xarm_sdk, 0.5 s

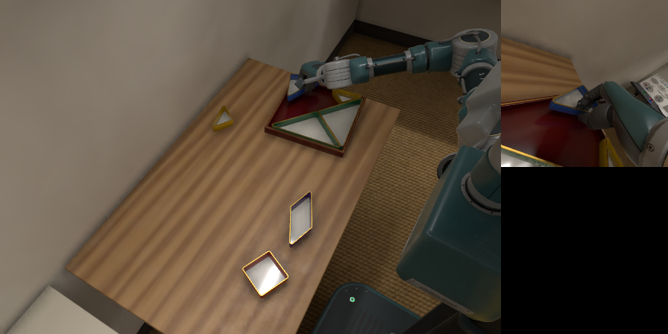R 561 -417 58, 18 -12 -98, 78 -59 22, 0, tips 14 41 124, 28 50 124, 10 56 125, -10 43 56, -22 42 51. Camera 167 436 908, 35 -47 -81, -83 -56 -3
arm.set_servo_cartesian([561.1, -417.3, 58.5, 167.5, -0.7, 52.8])
arm.set_gripper_position(0)
arm.move_thumb(14.2, 41.3, 124.3)
arm.move_index(27.6, 49.9, 124.0)
arm.move_middle(9.6, 55.5, 125.5)
arm.move_ring(-10.3, 43.0, 56.1)
arm.move_little(-22.0, 41.9, 50.6)

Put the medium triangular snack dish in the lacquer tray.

arm.set_servo_cartesian([561.0, -416.1, 45.7, 165.4, -1.1, 52.8])
arm.move_thumb(20.0, 71.4, 109.2)
arm.move_index(19.5, 36.0, 116.0)
arm.move_middle(5.5, 39.9, 116.7)
arm.move_ring(-10.6, 42.4, 55.9)
arm.move_little(-21.6, 41.9, 50.5)
